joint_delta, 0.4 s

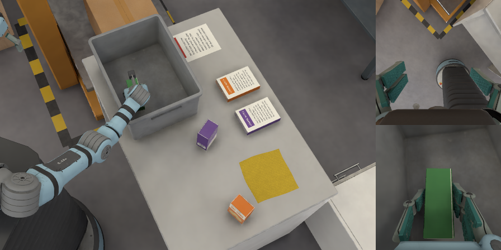R joints 49 14 36 -144 64 -54, 611 -255 796, 45 33 -83, 58 -81 0, 53. L joints 69 0 46 0 -114 0, 552 212 957, 0 0 -100, 0 -100 0, 120. Torso joints 328. Camera -115 -686 2281, 40 12 -91, 32 -95 2

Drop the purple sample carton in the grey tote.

R489504542497526518516 L499500502500499500500
